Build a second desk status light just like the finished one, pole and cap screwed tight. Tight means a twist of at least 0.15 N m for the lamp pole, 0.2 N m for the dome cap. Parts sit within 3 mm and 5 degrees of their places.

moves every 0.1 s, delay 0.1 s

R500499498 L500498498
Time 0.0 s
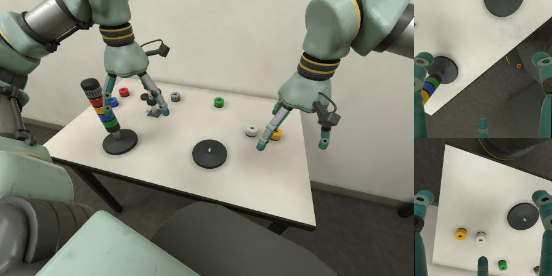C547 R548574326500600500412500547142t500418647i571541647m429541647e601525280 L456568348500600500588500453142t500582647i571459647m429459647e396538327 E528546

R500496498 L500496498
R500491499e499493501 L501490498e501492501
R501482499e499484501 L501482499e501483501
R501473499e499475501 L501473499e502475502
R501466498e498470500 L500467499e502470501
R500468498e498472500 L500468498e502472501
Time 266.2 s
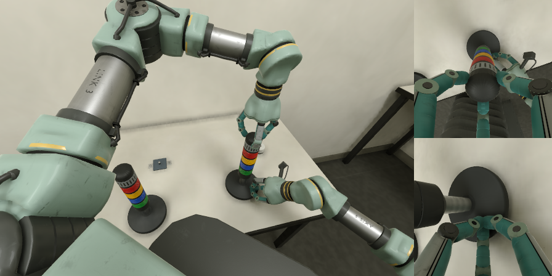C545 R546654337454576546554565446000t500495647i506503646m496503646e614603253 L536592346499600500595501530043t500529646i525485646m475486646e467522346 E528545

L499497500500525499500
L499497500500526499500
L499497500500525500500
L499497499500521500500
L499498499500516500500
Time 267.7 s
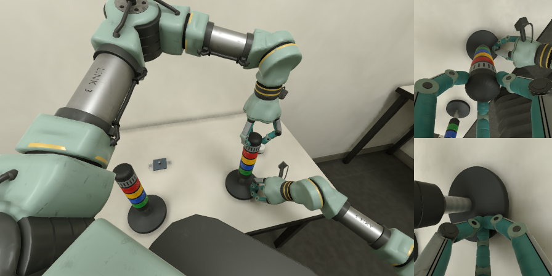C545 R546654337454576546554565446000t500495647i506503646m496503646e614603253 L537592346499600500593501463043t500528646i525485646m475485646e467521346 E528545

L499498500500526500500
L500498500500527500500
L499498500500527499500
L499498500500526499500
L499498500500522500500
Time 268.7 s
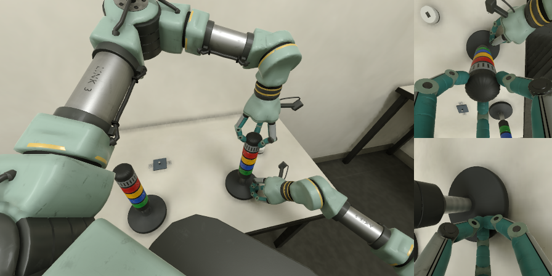C545 R547655337454576546554565446000t500495647i506503646m496503646e615604254 L537594346500600500554500416043t500529646i525485646m475485646e468521346 E528545

hold
L499498500500504500500
L499498500500510500500
L499498500500517500500
L499498500500522499500
L499498500500525499500
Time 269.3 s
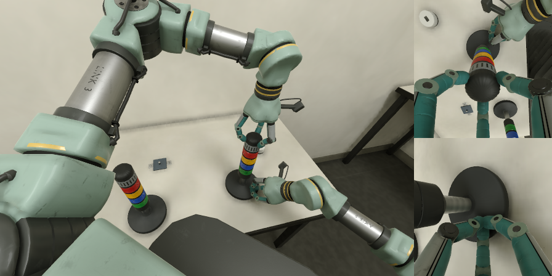C545 R547655337454576546554565446000t500495647i506503646m496503646e615604254 L537594346499600500543501410042t500529646i525485646m475485646e468521346 E528545

L499498500500526500500
L500498500500527500500
L500498500500527500500
L500498500500527500500
L499498500500527500500
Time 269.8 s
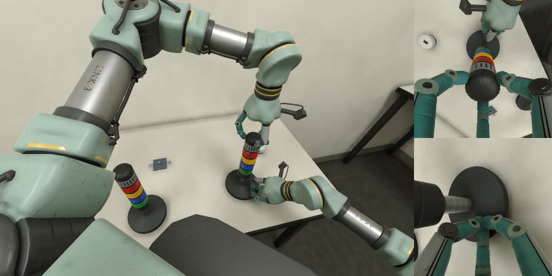C545 R546654337454576546554565446000t500495647i506503646m496503646e614603253 L537593346500600500509500400042t500528646i525485646m475485646e468519345 E528545

L500498500500527500500
L500498500500527500500
L500498500500526500500
L499498500500526500500
L500498500500526500500
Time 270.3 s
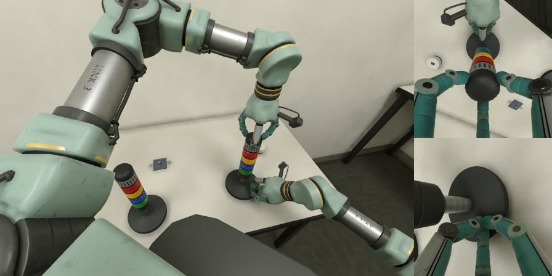C545 R546654337454576546554565446000t500495647i506503646m496503646e614603253 L537593346500600501469500405042t500529646i525485646m475485646e468519345 E528545

L500498500500527500500
L500498500500527500500
L500498500500526500500
L500498500500522500500
L500498500500517500500
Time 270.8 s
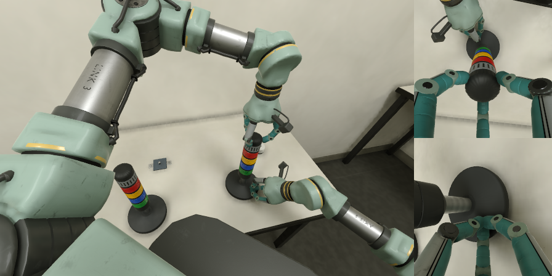C544 R546654337454576546554565446000t500495647i506503646m496503646e614603253 L537593346500600501435500424042t500529646i525485646m475485646e468518345 E528545

L500498500500510500500
hold
hold
Li479510491
L500498500500500500500
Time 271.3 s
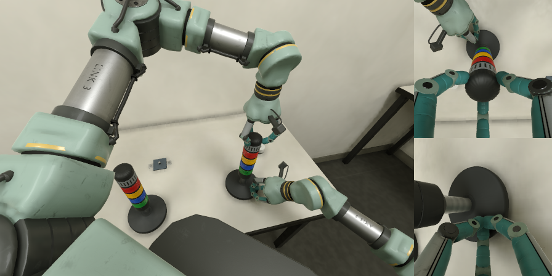C545 R547655337454576546554565446000t500495647i506503646m496503646e615604254 L537594346500600501424500435042t500529646i525485646m475485646e469519345 E528545

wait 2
Lt500488496i483508494m518509493
Lt500496499i494503498m506503498
Lt500501500i501500500m499500500
Lt500502500i502499500m498499500
Lt500502500i502498500m498498500
Lt500503500i503498500m497498500
Lt500510499i509495500m491494499
Lt500510500i507496501m492495500
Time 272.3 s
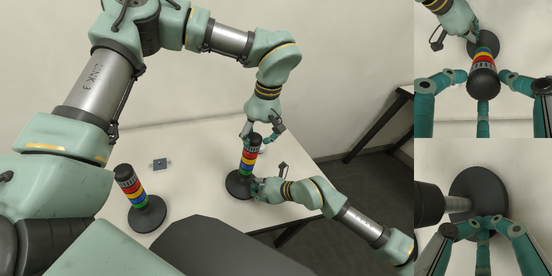C545 R546654337454576546554565446000t500495647i506503646m496503646e614603253 L537592346500600501424501435052t500534647i529483646m471483647e468518345 E528545

Lt500506500i505497500
L499499499i502499500
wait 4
L500499499500498500500
L500499500500489500500
L499499500500477500500
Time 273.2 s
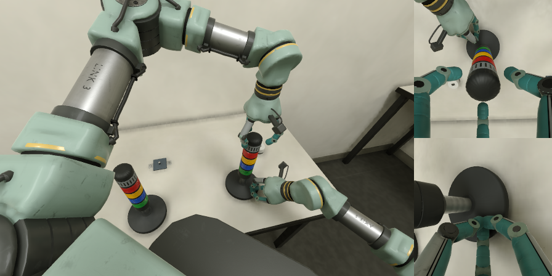C545 R546654337454576546554565446000t500495647i506503646m496503646e614603253 L537592346500600501424500435068t500542647i536479646m464479647e468518345 E528545

L499499500500459500500e501500500
L499499500500446500500
L499499499500437500500
L499499499500434499500
L499499499500433499500
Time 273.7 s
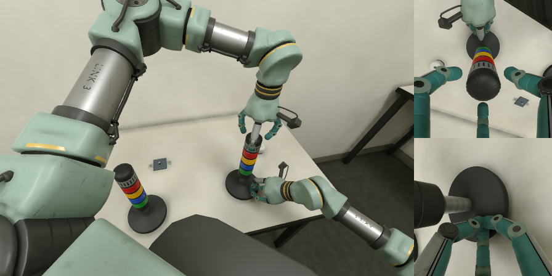C545 R546654337454576546554565446000t500495647i506503646m496503646e614603253 L537592346499600500473500404068t500542647i536479646m464479647e468518345 E528545

L499499500500433499500
L499500500500433500500
L500500501500433500500
L500500500500433500500
L500499500500433500500
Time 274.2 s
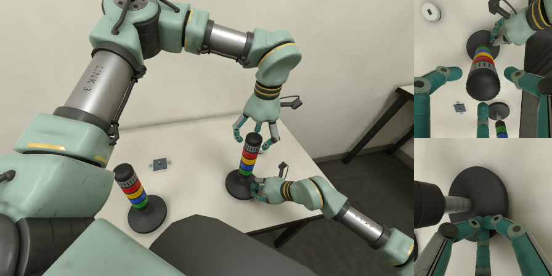C545 R546654337454576546554565446000t500495647i506503646m496503646e614603253 L537592346500600500565500424068t500542647i536479646m464479647e467520345 E528545

L499499499500433500500
L499499500500433500500
L499499499500433500500
L500499499500433500500
L500499499500433500500
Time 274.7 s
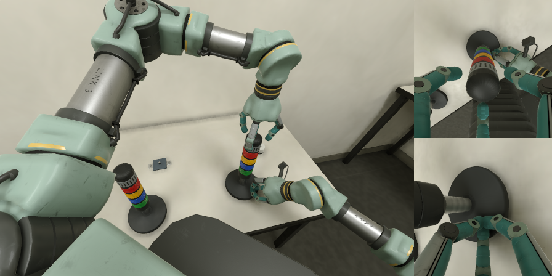C545 R546654337454576546554565446000t500495647i506503646m496503646e614603253 L536592346500600500599500513068t500542647i536479646m464479647e467522346 E528545

L500500500501433500500
L499499500501433500500
L499499499500433500500e501503501
L499499499500433500500
L499499499500433500500
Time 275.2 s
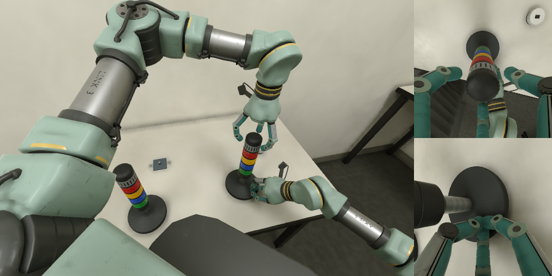C545 R546654337454576546554565446000t500495647i506503646m496503646e614603253 L536592346500600500543500590068t500542647i536479646m464479647e467524347 E528545

L500499500500433500500
L500500500500433500500
L500500500500433500500
L499500500500433500500
L499499499500433500500
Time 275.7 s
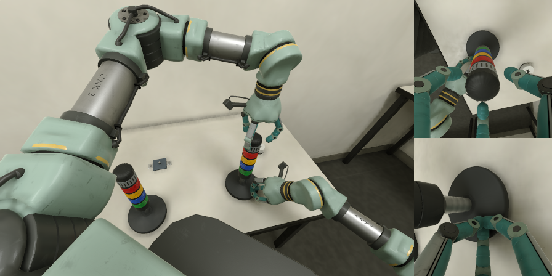C545 R546654337454576546554565446000t500495647i506503646m496503646e614603253 L536593346500600500448500585068t500542647i536479646m464479647e467526348 E528545

L499499500500435500500
L499498499500444500500
L500499500501457500500
L500499500500474500500
L500499500
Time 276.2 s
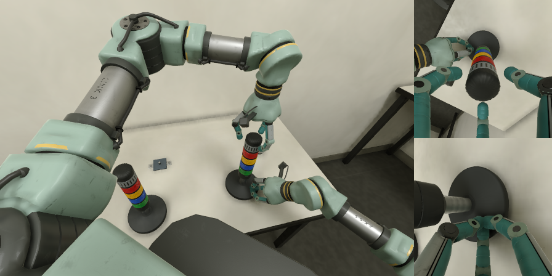C545 R546654337454576546554565446000t500495647i506503646m496503646e614603253 L537592346500600500401500514068t500542647i536479646m464479647e467529349 E528545

hold
hold
Lt500496500i497502500m504502500
Lt500495500i496502500m505503500
Lt500495500i496502500
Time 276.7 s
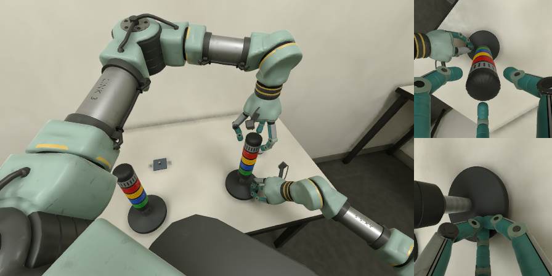C545 R546654337454576546554565446000t500495647i506503646m496503646e614603253 L537592346500600500400500503064t500540647i535480647m465480647e467530349 E528545

Lt500495500i496502500m505503500
Lt500495500i496503500m505503500
Lt500495500i496503500m505503500
Lt500495500i496502500m505503500
Lt500495500i496502500m505503500
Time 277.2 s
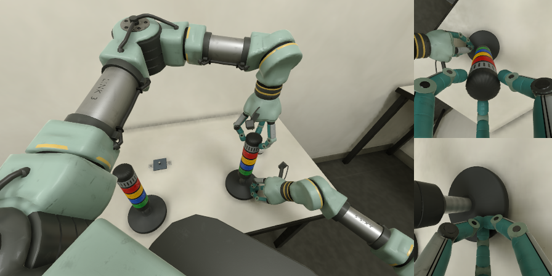C545 R546654337454576546554565446000t500495647i506503646m496503646e614603253 L537592346500600500400500503049t500532647i529484646m473484647e467530349 E528545

Lt500501500i496502500m501501500
Lt500497499i497502499m505503498
Lt500489497i489507496m513508495
Lt500482493i481511491m521512490
Lt500481493i478512490m523513489
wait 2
L499499499500505500500
L499499499500512500500
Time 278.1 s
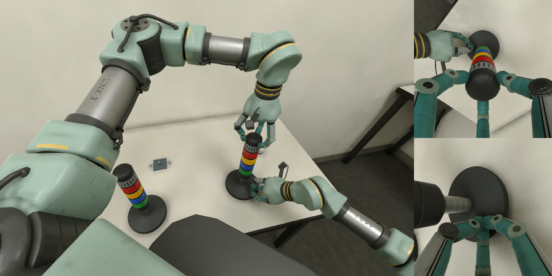C545 R546654337454576546554565446000t500495647i506503646m496503646e614603253 L537593346500600500400500503043t500529646i526485646m475486646e467530349 E528545

L499499499500522500500
L500499499500529500500
L500499499500533500500
L499499499500535500500
L499499499500535500500
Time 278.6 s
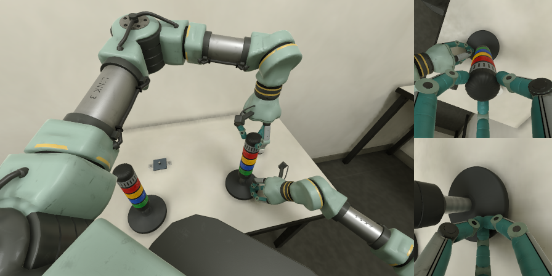C545 R546654337454576546554565446000t500495647i506503646m496503646e614603253 L537593346500600500408500538043t500529646i526485646m475486646e467529348 E528545

L499499499500535500500
L500499499500534500500
L500499499500535500500
L499499499500535500500
L499499500500535500500
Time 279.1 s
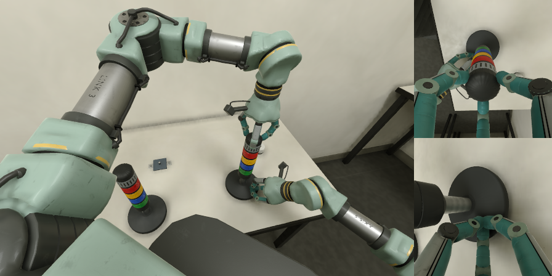C545 R546654337454576546554565446000t500495647i506503646m496503646e614603253 L536593346500600500439500579043t500529646i526485646m475486646e467527348 E528545

L499498500500534500500
L499498499500534500500
L499498499500535500500
L499498499500535500500
L499498500500535500500
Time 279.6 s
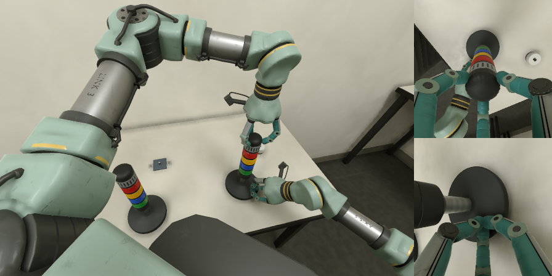C545 R546654337454576546554565446000t500495647i506503646m496503646e614603253 L536593346500600500486500599043t500529646i526485646m474486647e466525348 E528545

L499499500500535500500t500483493m524511489
L499499500500535500500
L499498500500535500500
L499498499500534500500
L499498499501534500500
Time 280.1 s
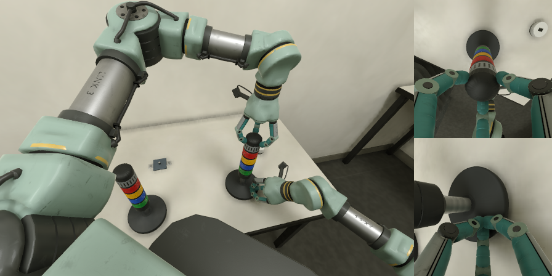C545 R546654337454576546554565446000t500495647i505503646m496503646e614603253 L536593346500600500537500593043t500529646i526485646m475485647e467524347 E528545

L499499500501535500500
L499499500500535500500
L499498500500535500500
L499498500500534500500
L499498500500529500500
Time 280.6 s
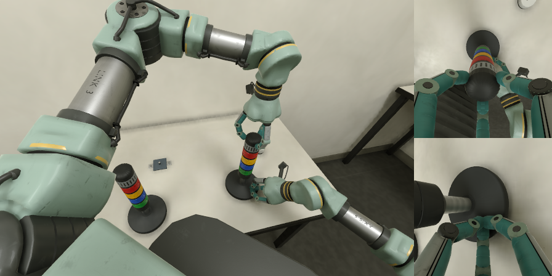C545 R546654337454576546554565446000t500495647i506503646m496503646e614603253 L536593346500600500578500563043t500529646i526485646m475485646e467523347 E528545

L499498500500522500500
L499498500500513500500
hold
hold
hold
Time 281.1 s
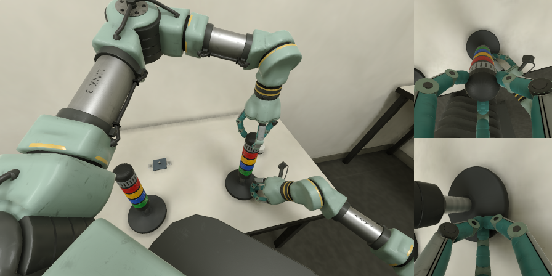C545 R546654337454576546554565446000t500495647i506503646m496503646e614603253 L536593346500600500591500541043t500529646i526485646m475485647e467522346 E528545

L499498500501504500500
L499498500501510500500
L499498500501517500500
L499498500500522500500
L499498500500525500500
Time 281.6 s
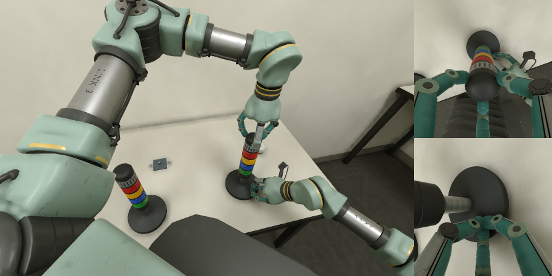C545 R546654337454576546554565446000t500495647i506503646m496503646e614603253 L536593346500600500597500526043t500529646i526485646m475485646e467522346 E528545

L499498500500527500500
L499498500500527500500
L499498500500527500500
L499498500500527500500
L499498500500527500500
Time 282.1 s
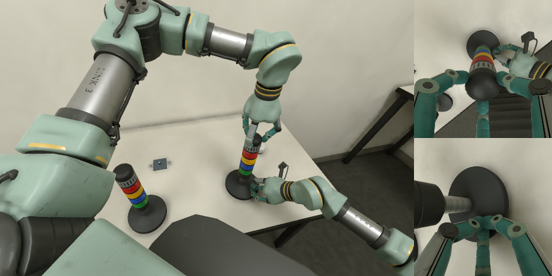C545 R547655337454576546554565446000t500495647i506503646m496503646e615604254 L537594346499600500600501491043t500529646i526485646m475485647e468522346 E528545

L499498501500527500500
L499498501500526500500
L499498501500526500500
L499498501500526499500
L499498501500527499500
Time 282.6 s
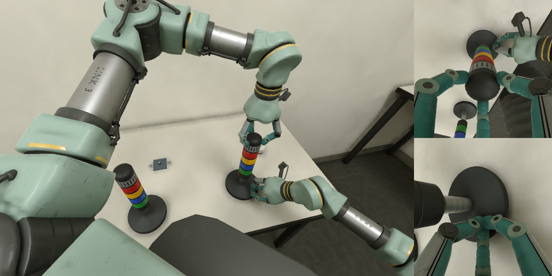C545 R547655337454576546554565446000t500495647i506503646m496503646e615604254 L537594346499600500588501453043t500529646i526485646m475485647e468522346 E528545

L499498501500527500500
L500498501500527500500
L500498501500526500500
L500498501500522499500
L500498500500517500500
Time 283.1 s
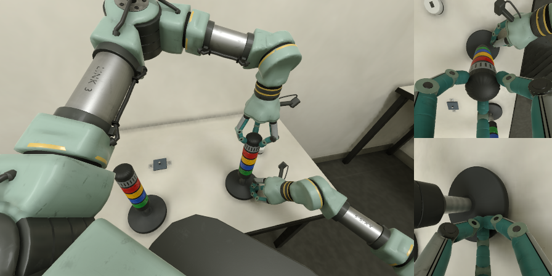C545 R547655337454576546554565446000t500495647i506503646m496503646e615604254 L537594346499600500564500423043t500529646i526485646m475485647e468521346 E528545

L500498500500510500500
hold
hold
hold
L500498500500504499500
L500498500500510499500
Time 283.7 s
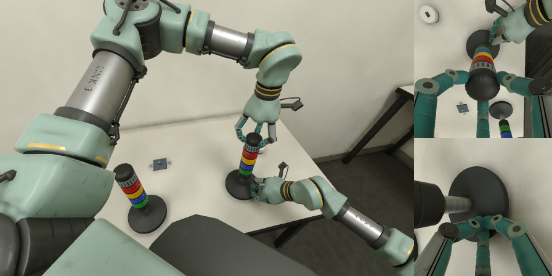C545 R547655337454576546554565446000t500495647i506503646m496503646e615604254 L537594346499600500554500416043t500529646i526485646m475485647e469521346 E528545

L500498500500517499500
L500498500500522500500
L500498500500525500500
L500498500500526500500
L500498499500527500500
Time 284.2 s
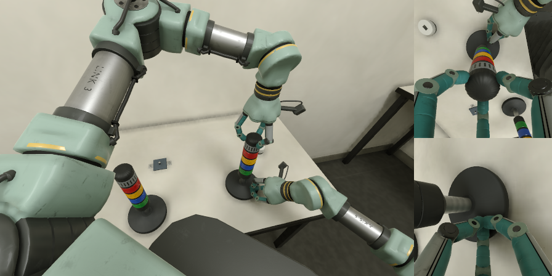C545 R546654337454576546554565446000t500495647i506503646m496503646e614603253 L537593346500600500532500405043t500529646i526485646m475485647e468519345 E528545

L500498499500527500500
L500498499500527500500
L500498500500526500500
L500498500500526500500
L500498499500527500500
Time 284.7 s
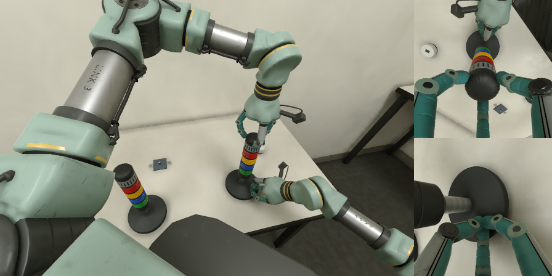C545 R546654337454576546554565446000t500495647i506503646m496503646e614603253 L537593346500600500493500400043t500529646i526485646m475485647e468519345 E528545

L500498499500527500500
L500498500500527500500
L500498500500526500500
L500498500500526500500
L500498499500527500500i478511490m524510489
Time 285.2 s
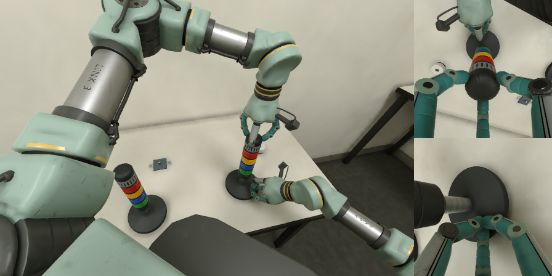C545 R546654337454576546554565446000t500495647i506503646m496503646e614603253 L537593346500600501455500411043t500529646i526485646m475485646e468518345 E528545

L500498499499526500500
L500498499499523500500
L500498500500517500500
L500498499500510500500
hold
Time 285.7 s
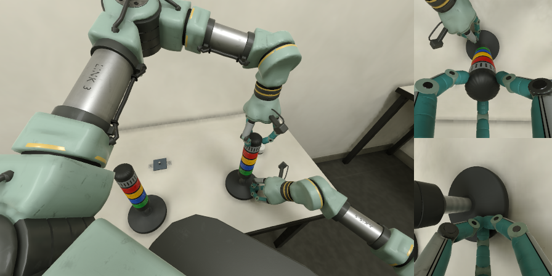C545 R546654337454576546554565446000t500495647i506503646m496503646e614603253 L537593346500600500426500432043t500529646i526485646m475485646e468518345 E528545

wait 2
Lt500488496i483509493m519508493
Lt500496499i494503498m507503498
Lt500501500i501500500m499500500
Lt500502500i502499500m498499500
Lt500503500i503498500m498498500
Lt500503500i503498500m498498500
Lt500510500i508495500m491494499
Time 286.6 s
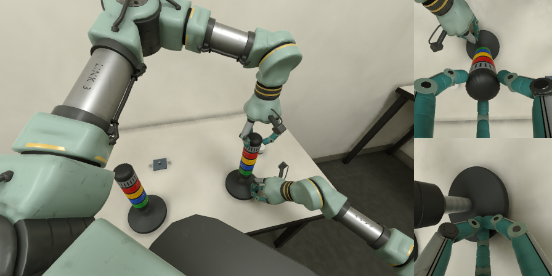C545 R546654337454576546554565446000t500495647i506503646m496503646e614603253 L537592346500600500424500435049t500532647i528484646m472484647e468518345 E528545

Li507496500m492496499
hold
Lm498499500
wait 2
L500500500
hold
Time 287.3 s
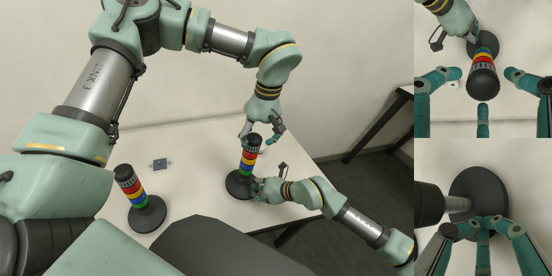C545 R546654337454576546554565446000t500495647i506503646m496503646e614603253 L537592346500600500424500435068t500542647i536479646m464479646e468518345 E528545

L500500500500499500500
L499499500500489500500
L499499500500477500500
L499499500500459500500
L499499499500446499500
L500499499500437499500
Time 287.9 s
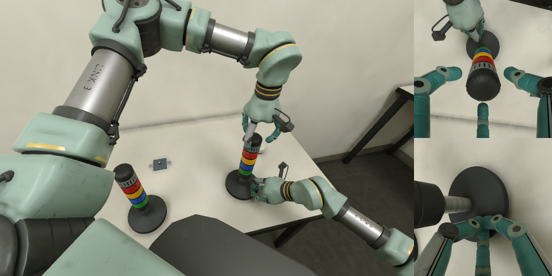C545 R546654337454576546554565446000t500495647i506503646m496503646e614603253 L537593346500600500447500415068t500542647i536479646m464479646e468518345 E528545

L499499499500434500500e501501500
L499499500500433500500
L499499500500433500500
L499499500501433500500
L499500500500433500500
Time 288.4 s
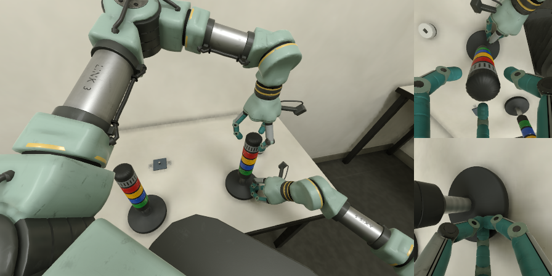C545 R546654337454576546554565446000t500495647i506503646m496503646e614603253 L537592346500600500540500409068t500542647i536479646m464479646e468519345 E528545

L499500500500433500500
L500500499500433500500
L500499499500433500500
L500499499500433500500
L499499500501433500500
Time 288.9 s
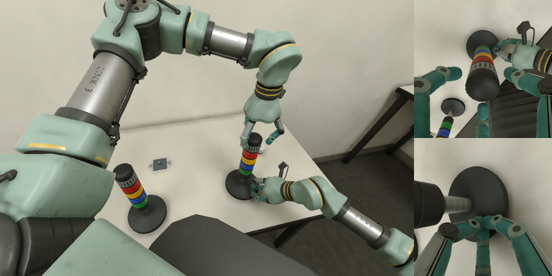C545 R546654337454576546554565446000t500495647i506503646m496503646e614603253 L537593346499600500599500484068t500542647i536479646m464479646e468520346 E528545

L499499500501433500500
L499499499500433500500
L499499499500433499500
L499500500500433500500
L499499500500433500500
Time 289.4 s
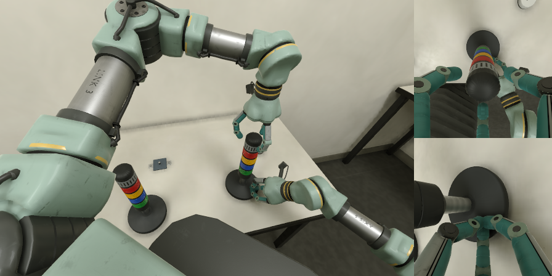C545 R546654337454576546554565446000t500495647i506503646m496503646e614603253 L536593346500600500568500574068t500542647i536479646m464479646e467522347 E528545

L500499500500433500500
L500499499500433500500
L500500499500433500500
L500499499500433500500
L500499500501433500500
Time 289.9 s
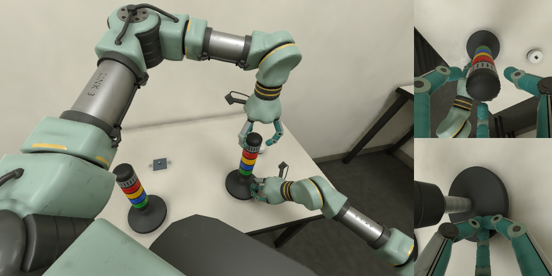C545 R546654337454576546554565446000t500495647i506503646m496503646e614603253 L536593346500600500475500597068t500542647i536479646m464479646e467525347 E528545

L499499500500433500500
L499499500500433500500
L499499500500435500500
L500499500500444500500
L499500500500457500500
